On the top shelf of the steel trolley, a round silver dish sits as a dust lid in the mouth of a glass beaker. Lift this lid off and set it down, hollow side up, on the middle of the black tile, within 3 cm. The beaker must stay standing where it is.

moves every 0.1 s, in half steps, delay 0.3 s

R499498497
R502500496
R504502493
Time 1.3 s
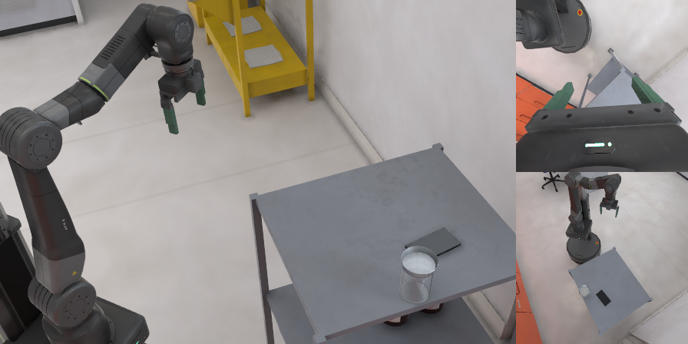C541 R446713544500600500547500588110e376679489

R511504488499498497500
R520506484498498495500
R528508479498498492500
R536508472498498492500
R542508466497496489500
R549508461495496488500
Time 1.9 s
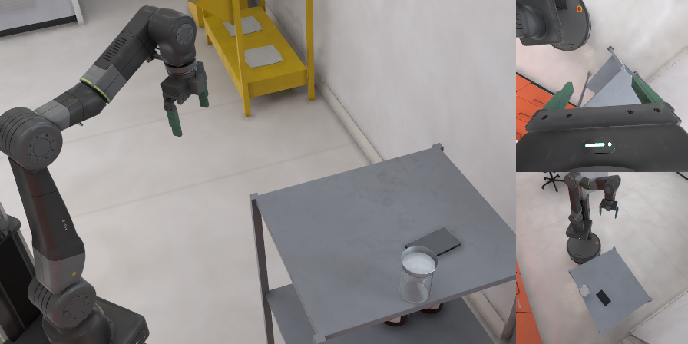C541 R450714541503600499546500589110e376679489

R552508455496496486500
R558510452495494484500
R565512449494494483500
R570514447494494483500
R574512445494492483500
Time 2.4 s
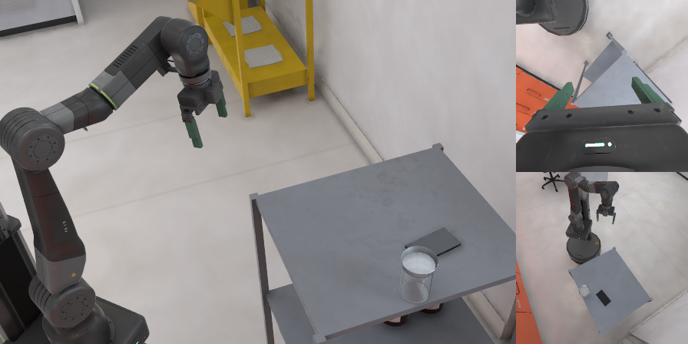C541 R463717532513599496543498590110e378679488

R577510442493492480500
R580512441494494478500
R582514442494494478500
R586514440493492480500
R588512436491492479500
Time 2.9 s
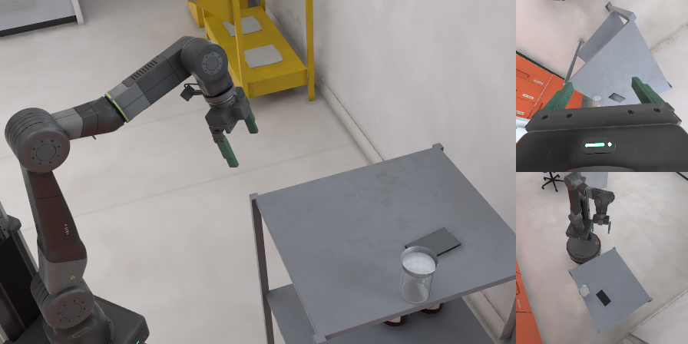C541 R483720517530595492536497593110e382679487

R588514436492492477500
R584518439494492478500
R578518440493494480500
R574514440493494480500
R569512442494494481500
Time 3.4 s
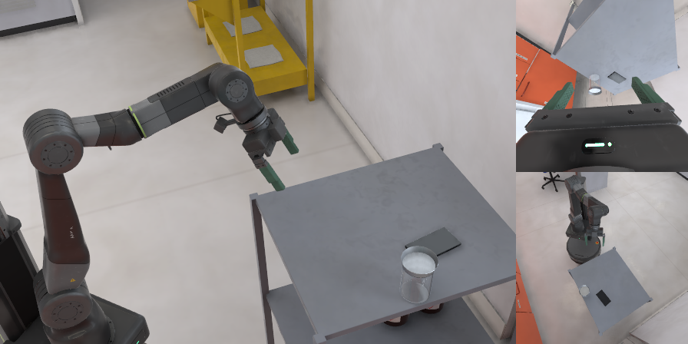C541 R507725501548587489528497596110e391681487

R565512444496494482500
R560512449495494484500
R555510455494494485500
R548508462496496486500
R541506470498498487500
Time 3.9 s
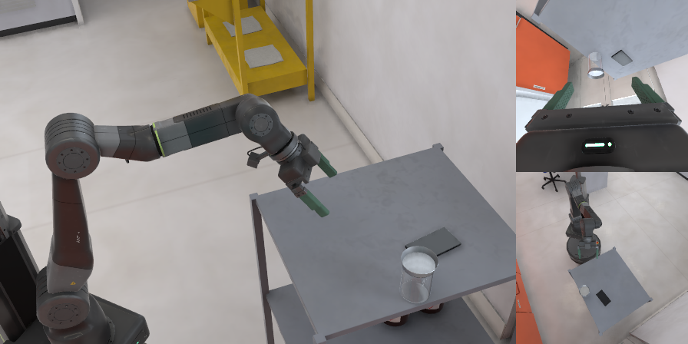C541 R527729485562577488522498597110e400684485

R531506476497498489500
R524504481498498492500
R515500485498498495500
R510500490497498496500
R506500494
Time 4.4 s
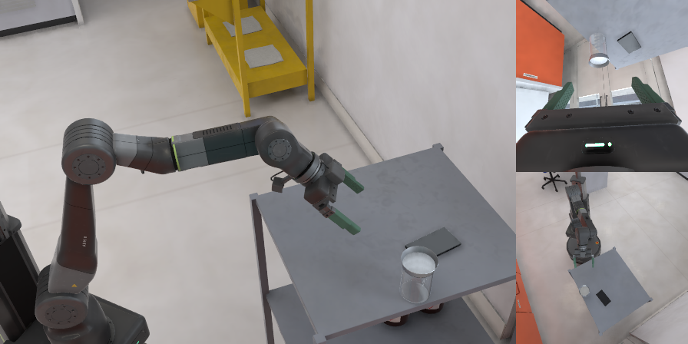C541 R539732477570570487519499598110e407686484

hold
hold
hold
hold
R496496500
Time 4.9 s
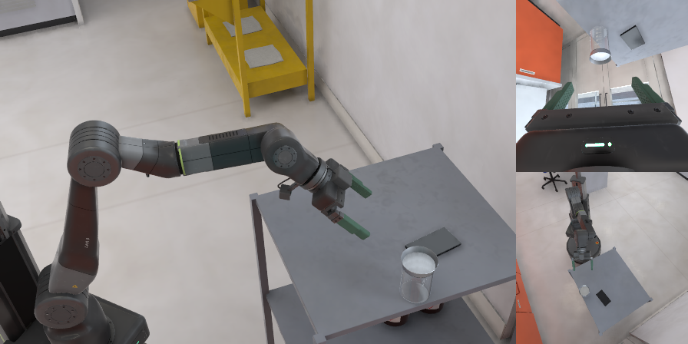C541 R542732475572568487518500598110e408687484

R494496499
R494496499
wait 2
R502502496
R507508495
R516518493
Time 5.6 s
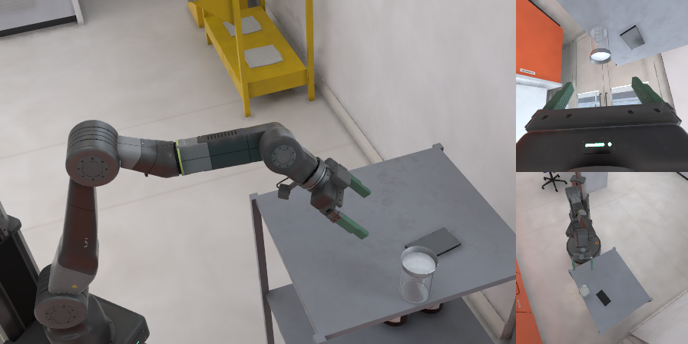C541 R541732475572568487518500598110e407686484

R521524491
R527532488
R533538486
R539542487
R539544487
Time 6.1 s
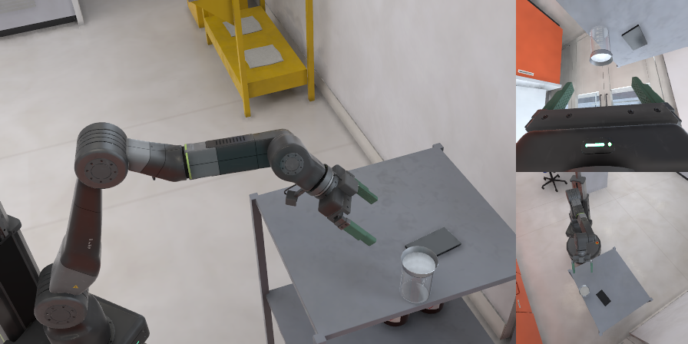C541 R547738473572569487518500598110e413689484

R535544490
R533538493
R531534494
R527528492
R520520493
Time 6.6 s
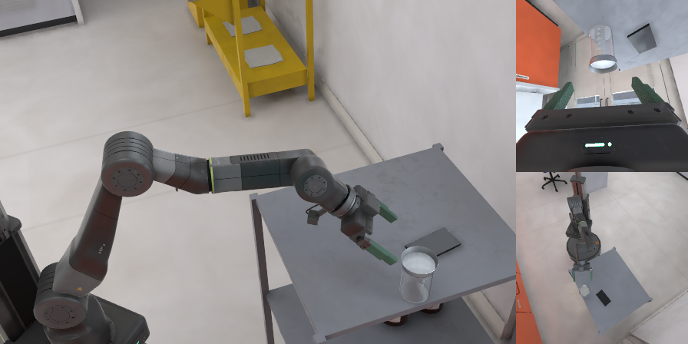C541 R559751470572569487518500598110e425696484

R511512497
hold
hold
hold
R500500500500500500497
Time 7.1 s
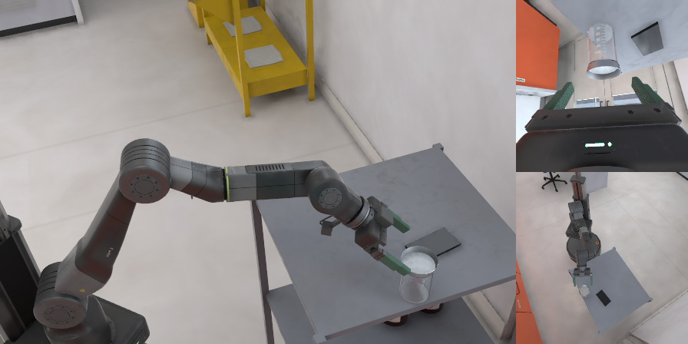C541 R563755469572568487518500598110e430700483

R502504501500500500493
R507508499
R510510499501500498490
R514514499
R519514499500500500497
R520516497
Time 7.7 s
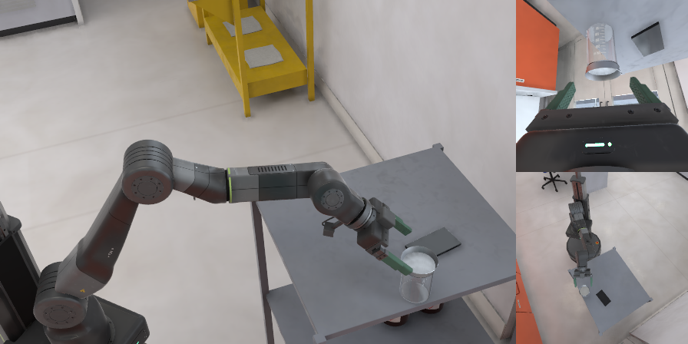C541 R565757469572568487518500598100e432701484

R517518498
R514514499499500497500
R514512499
R510508499
R504506497
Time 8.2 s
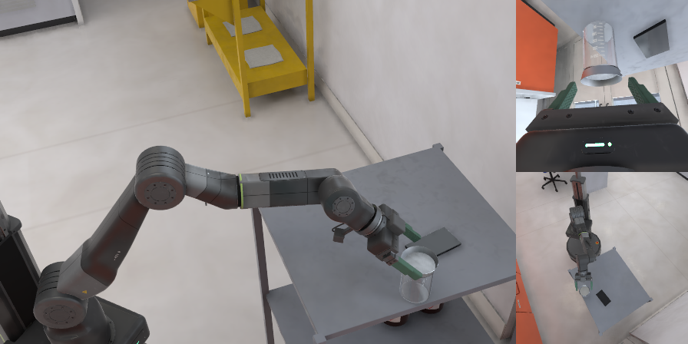C541 R570762469572568487518500598097e438706484

hold
hold
hold
R499496497500500500497
R500496496500500500496
hold
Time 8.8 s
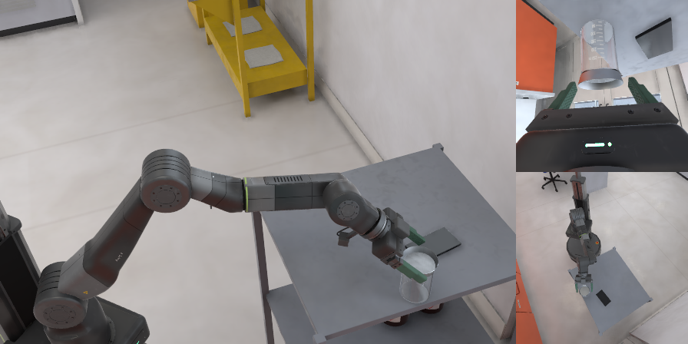C541 R572764469572568487518500598097e439707484

hold
hold
hold
R498498499500500500497
hold
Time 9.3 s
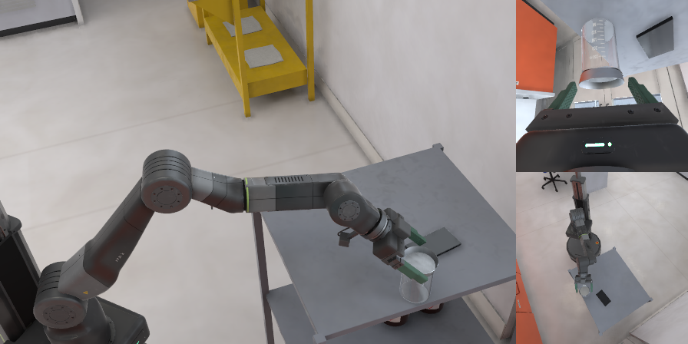C541 R573764469572568487518500598093e440708484

R496498498500500500497
hold
R498496499501500498497
hold
R496498498500500500497
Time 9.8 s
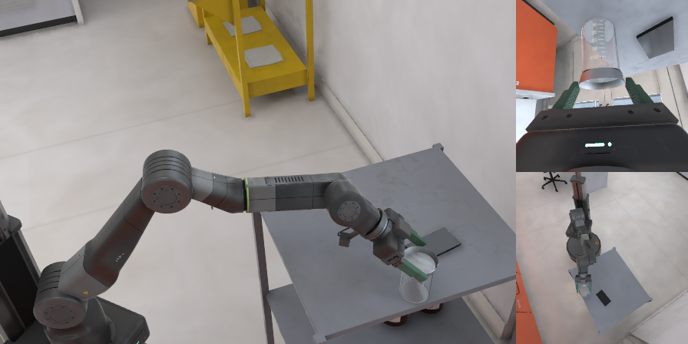C541 R573764468572568487518500598087e440708484

hold
R497498501500500500497
R497498501
hold
hold
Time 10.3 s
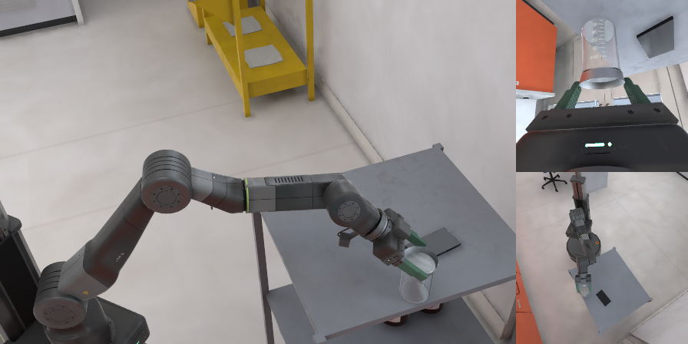C541 R573764468572568487518500598079e440708484

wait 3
R498494499
R498488499
R498482499
R498476499
R498474499
R496478498
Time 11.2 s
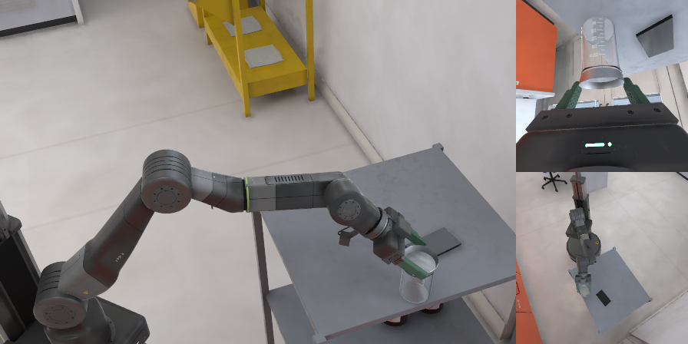C541 R573762469572568487518500598079e440708484

R496484498
R496490500
R496494500
hold
R498498499
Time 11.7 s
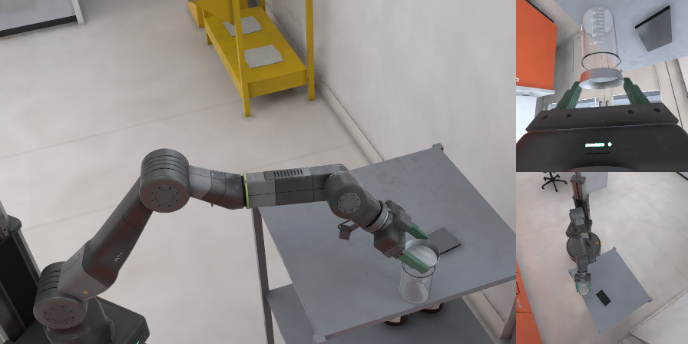C541 R573758468572568487518500598079e439707484

hold
hold
R499498502
R500496504
R501496510
R505496516
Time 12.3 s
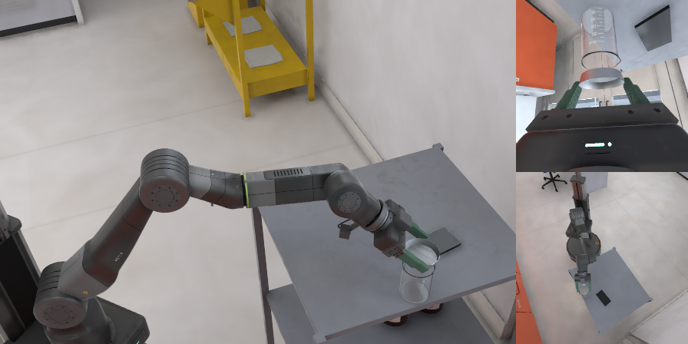C541 R573757469572568487518500598079e439707484

R508496523
R511496529
R515498535
R517498539
R522496544
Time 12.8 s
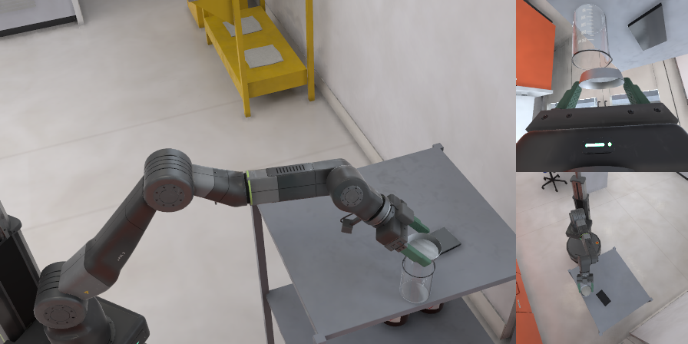C541 R575757474572568487518500598079e441709486

R526498548
R528500549
R528502549
R528510549
R525518550
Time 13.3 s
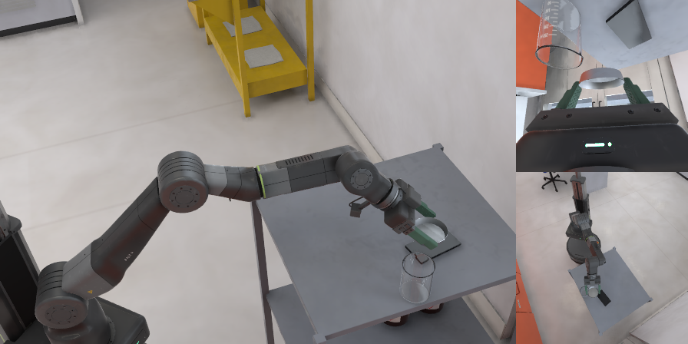C541 R582757487572568487518500598079e448717492

R522528544
R517536535
R511544526
R505548516
R500544509
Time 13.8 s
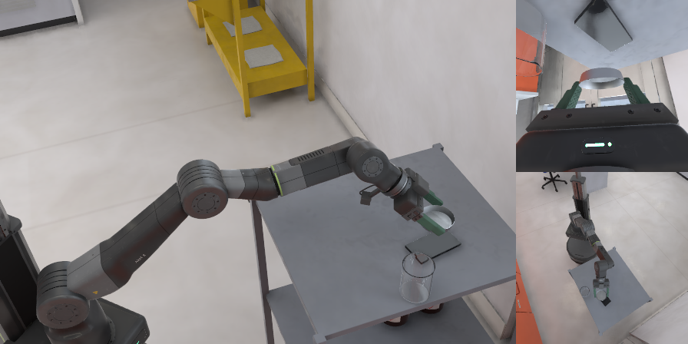C541 R589764499572568487518500598079e455730499

R498540504
R497536501
R497534501
R498526499
R498520499
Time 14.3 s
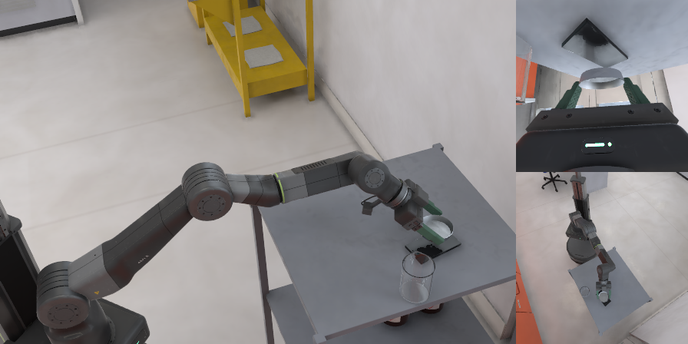C541 R590777502572568487518500598079e456732501

R498514499
R497508501
R497502501
hold
hold
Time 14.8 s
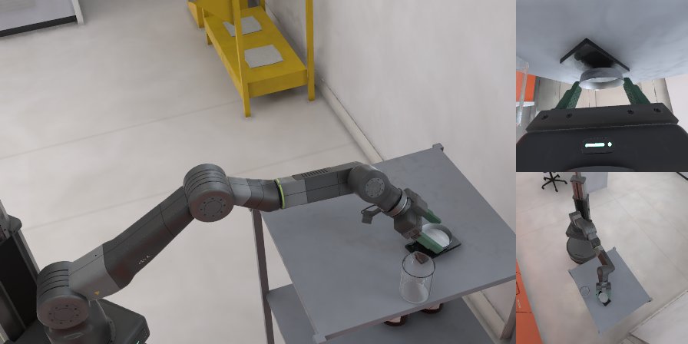C541 R590782502572568487518500598079e457734501

R496500498
R496502498
R496504500
R496506500
R496508500
R496510498
